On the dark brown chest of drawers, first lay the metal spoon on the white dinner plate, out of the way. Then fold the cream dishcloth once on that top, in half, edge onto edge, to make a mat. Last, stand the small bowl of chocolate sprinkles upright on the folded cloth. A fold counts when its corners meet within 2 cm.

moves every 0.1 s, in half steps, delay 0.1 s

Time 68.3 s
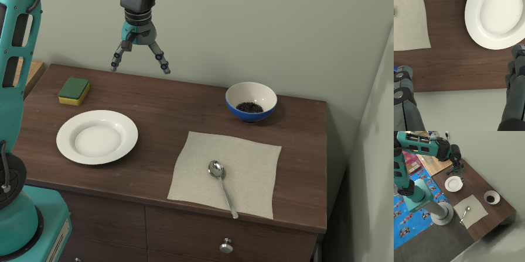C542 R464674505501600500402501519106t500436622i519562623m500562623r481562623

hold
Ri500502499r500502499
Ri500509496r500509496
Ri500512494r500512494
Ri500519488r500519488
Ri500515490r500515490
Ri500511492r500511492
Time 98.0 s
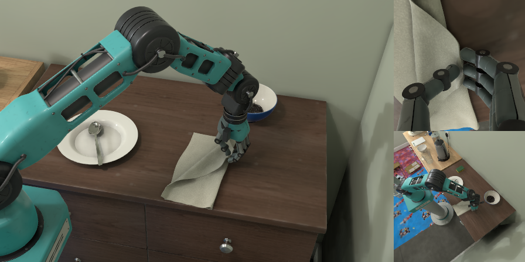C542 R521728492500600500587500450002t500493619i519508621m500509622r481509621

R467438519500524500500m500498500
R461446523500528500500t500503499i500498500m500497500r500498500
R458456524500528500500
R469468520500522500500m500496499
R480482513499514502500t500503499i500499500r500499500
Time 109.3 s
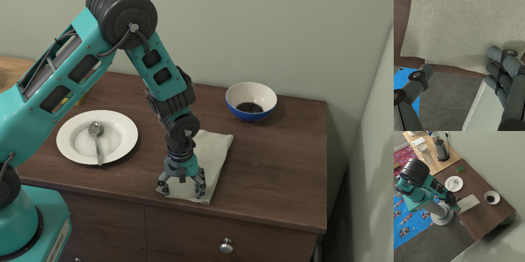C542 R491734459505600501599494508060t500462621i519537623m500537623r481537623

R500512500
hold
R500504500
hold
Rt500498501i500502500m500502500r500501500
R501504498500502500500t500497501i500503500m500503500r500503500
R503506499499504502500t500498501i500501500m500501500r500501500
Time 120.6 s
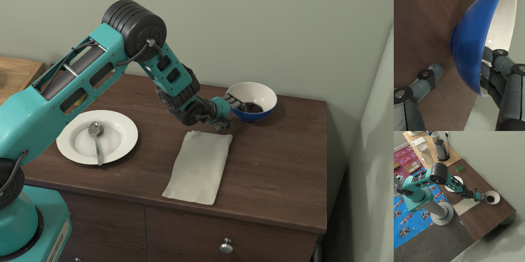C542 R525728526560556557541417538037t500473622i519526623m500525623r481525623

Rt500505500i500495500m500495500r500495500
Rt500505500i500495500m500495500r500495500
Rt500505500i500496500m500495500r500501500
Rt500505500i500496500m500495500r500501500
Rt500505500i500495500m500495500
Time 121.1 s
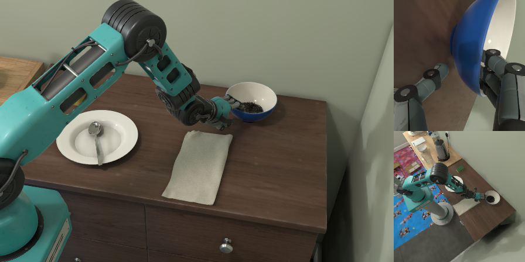C542 R525728526560556557541417538021t500481622i519518623m500517623r481521623

Rt500505500i500501500m500495500
Rt500505500i500501500m500499500
Rt500505500
Rt500505500m500501500
Rt500505500
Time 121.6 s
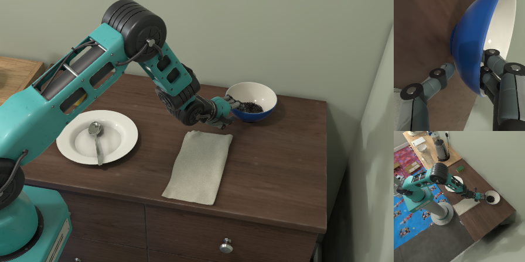C542 R525728526560556557541417538013t500488622i519519623m500515624r481521623

Rt500505500
Rt500505500
Ri500499500m500498499
Rt500507496i500495499m500494498r500495499
Rt500518488i500488496m500487495r500488496
Rt500527479i500482493m500481492r500482494
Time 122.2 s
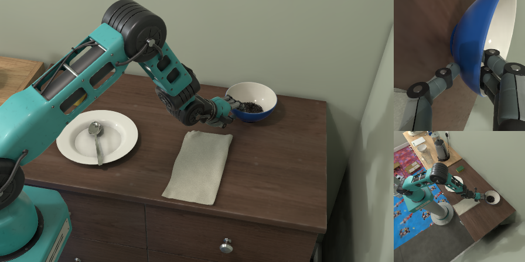C542 R525728526560556557541417538005t500494621i519517623m500514623r481520623

Rt500526480i500483493r500484494
Rt500524482m500483493r500484495
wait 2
Rt500523483r500485494
hold
R500496500
hold
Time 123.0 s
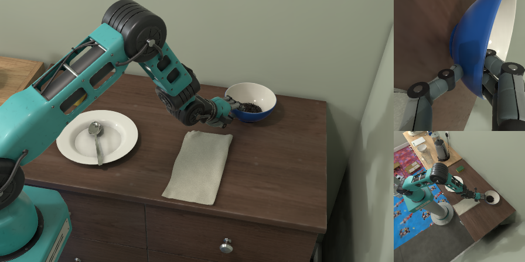C542 R525728526560556557541417539000t500498618i519514622m500511622r481516622

hold
hold
R500488500t500523484i500484493m500483492
R500476500
R498464499
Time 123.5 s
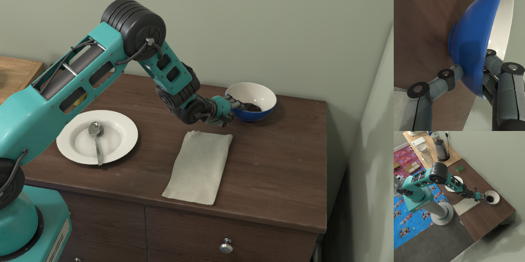C542 R525726526560556557541417539000t500498618i519514622m500511622r481516622

R497458497
R495454491
R494458489
R495466490t500522485
R497478492
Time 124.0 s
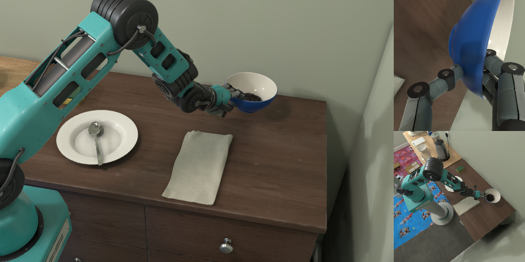C542 R524715524560557556541418539000t500498619i519514622m500511622r481516622

R498488495
R498496499503500499500
hold
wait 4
Rt500521486r500484493
R500500500
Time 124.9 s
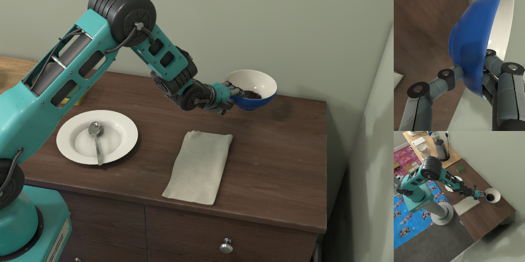C542 R524714524560556557541417538000t500498619i519514622m500511622r481516622

hold
hold
hold
R493498484501496498500
R485498468501492498500
R479498449501486498500
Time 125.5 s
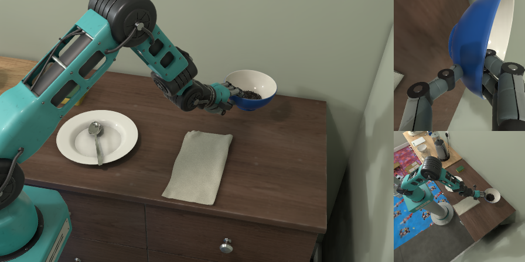C542 R523714523559556557541417539000t500498619i519514622m500511622r481516622

R471500437503480499500
R468500423503476499500
R464500417503474499500
R465498415503474499500t500521487i500484493
R462498416503474499500
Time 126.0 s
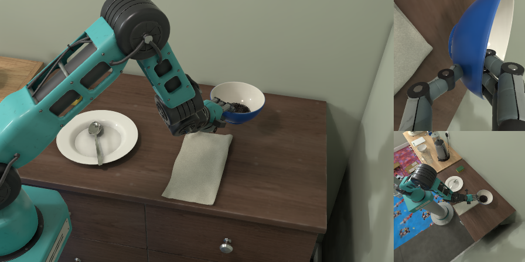C542 R514715503547556568532417546000t500497619i519514622m500511622r481516622

R462498416503474499500
R462498416503474499500
R463498414503474499500
R464502417503474499500
R464506421503474499500
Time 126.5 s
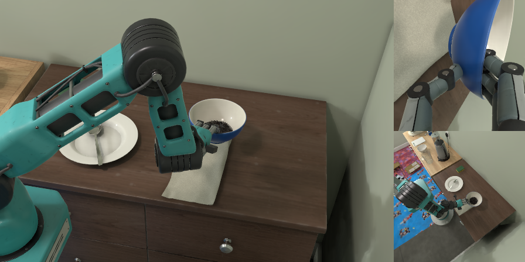C542 R504715481531556577520417553000t500497619i519514622m500511622r481516622

R466512429503476499500
R476526452502484501500
R489540474502492501500
R495538490502496501500t500520488m500483492
R498528495
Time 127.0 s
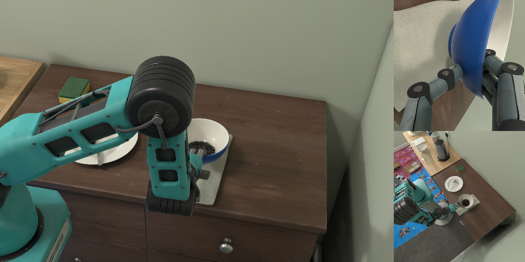C542 R497721468519556581512417555000t500497619i519514622m500511622r481516622

R498522499
R500520500t500516491i500487494m500487494r500487494
R500512500500500500500t500506497i500496498m500495498r500496498
Rt500499500i500501500m500501500r500501500
R500498500
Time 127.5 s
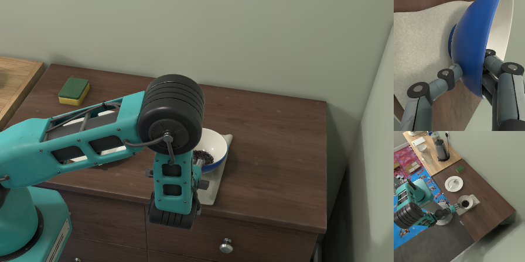C542 R497727467518556581512417555000t500497619i519514622m500511622r481517622

Rt500499500
Ri500500499m500500499r500501500
Rt500498500i500503500m500502500r500503500
Rt500490501i500507500m500507500r500507500
Rt500480501i500513500m500512500r500511500
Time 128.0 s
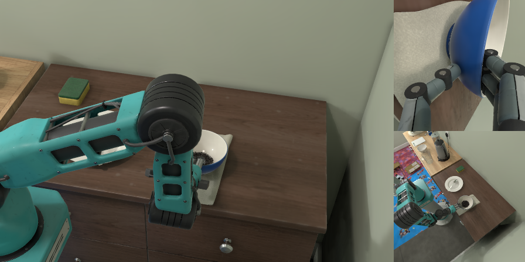C542 R497727467518556581512417555005t500494620i519517622m500514623r481519623

Rt500474500i500513500m500513500r500512500
Rt500476499i500508500m500508500
Rt500489500r500504500
Rt500499501i500499501r500500501
Rt500504501r500498500
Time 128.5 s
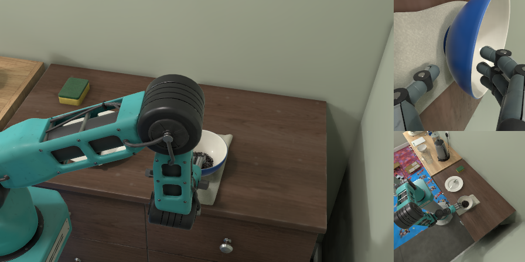C542 R497727467518556581512417555044t500468620i519529623m500526623r481532623

Ri500497500r500497500
Ri500498500r500497500
Rr500497500
R500498500r500497500
R498484493
R498466484t500498500i500502500m500503500r500501500
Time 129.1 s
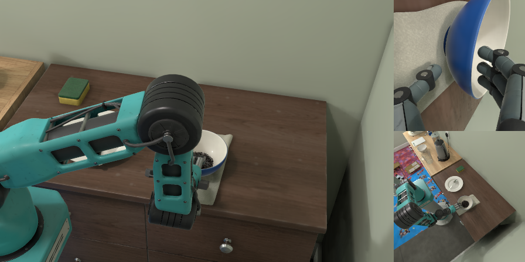C542 R497727467518556581512417555040t500472621i519527623m500527623r481528623

R495446479497500501500t500494500i500506500m500506500r500506500
R494432478495500502500t500491500i500509500m500509500r500509500
R495416481488500504500t500488500i500511500m500511500r500511500
R496406483479498505500t500488500i500512500m500512500r500512500
R497406490474498505500t500487500i500512500m500512500r500512500
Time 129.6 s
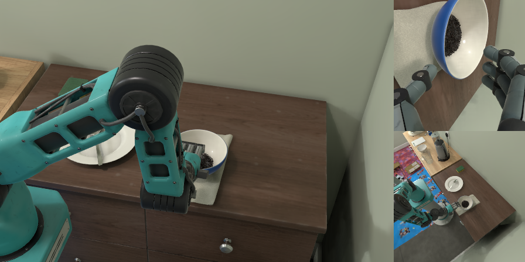C542 R496712462518560578513420558055t500465622i519535623m500535623r481535623

R498414493476500506500t500487500i500512500m500512500r500512500
R500438496483500504500t500487500i500512500m500512500r500512500
R499462497488500502500t500487500i500512500m500512500r500512500
R500482500493500502500t500487500i500511500m500510500r500511500
Rt500490500i500509500m500510500r500509500
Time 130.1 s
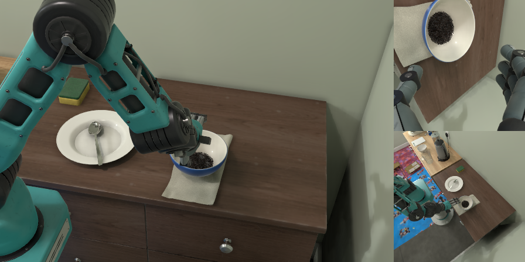C542 R495692460515574566516433572095t500445622i519555624m500555623r481555623

Rt500493500i500506500r500506500
hold
Rt500498500
hold
hold
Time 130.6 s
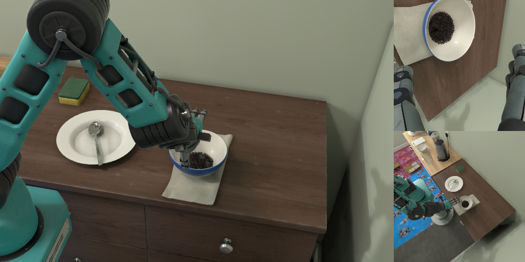C542 R495692460515574565516433573106t500436622i519563623m500563623r481563623

hold
hold
hold
hold
hold
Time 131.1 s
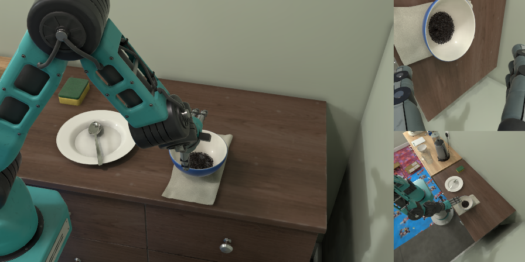C542 R495692460515574565516433573106t500436622i519563623m500563623r481563623

hold
hold
hold
hold
hold
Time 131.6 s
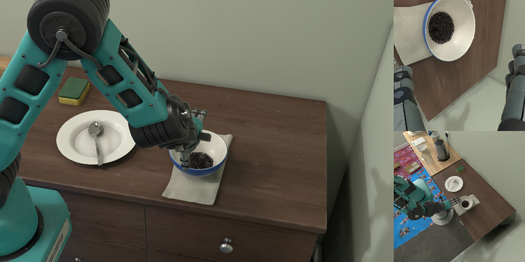C542 R495692460515574565516433573106t500436622i519563623m500563623r481563623

done
